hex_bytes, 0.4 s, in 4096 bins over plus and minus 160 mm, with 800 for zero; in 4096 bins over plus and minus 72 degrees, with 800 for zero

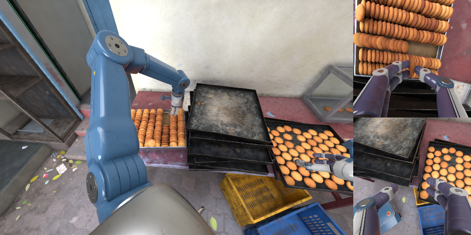R 469 458 210, -11 79 60, 99 0 17, 58, tips 0 -38 145, 12 37 147, -12 37 147. L -32 561 576, -19 97 11, -11 -14 98, 6, tips 0 13 146, 12 -11 147, -12 -11 147. Camera 1467, -1 73 68, 100 1 0

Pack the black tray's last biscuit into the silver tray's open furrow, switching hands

8008008008008008008AF8008008008008008008008008008267D28697E482E882FFF800800800800800800800800800
